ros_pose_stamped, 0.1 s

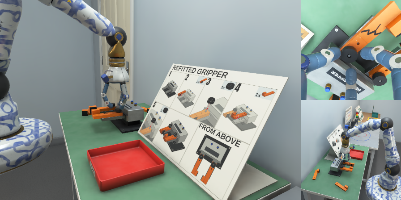R 465 -105 955, 0 0 -100, -23 97 0, 34, tips 0 -26 146, 21 13 146, -21 12 146. Base. Camera 212 -821 1165, 47 85 -24, 88 -48 2
pose: {position: {x: 0.4654, y: -0.1054, z: 0.9547}, orientation: {x: 0.117, y: -0.993, z: -0.001, w: 0.000}}
gripper: {position: 0.0339}
thumb: {thumb_x: 0.0000, thumb_y: -0.0257, thumb_z: 0.1459}
index: {index_x: 0.0215, index_y: 0.0127, index_z: 0.1462}
middle: {middle_x: -0.0208, middle_y: 0.0124, middle_z: 0.1457}
base: {forward: 0.0000, left: 0.0000, turn_left: 0.000}

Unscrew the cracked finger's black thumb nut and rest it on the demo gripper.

pose: {position: {x: 0.4664, y: -0.1057, z: 0.9544}, orientation: {x: -0.136, y: -0.991, z: -0.001, w: 0.000}}
gripper: {position: 0.0360}
thumb: {thumb_x: 0.0000, thumb_y: -0.0260, thumb_z: 0.1469}
index: {index_x: 0.0222, index_y: 0.0129, index_z: 0.1461}
middle: {middle_x: -0.0228, middle_y: 0.0134, middle_z: 0.1467}
base: {forward: -0.0001, left: 0.0000, turn_left: 0.000}
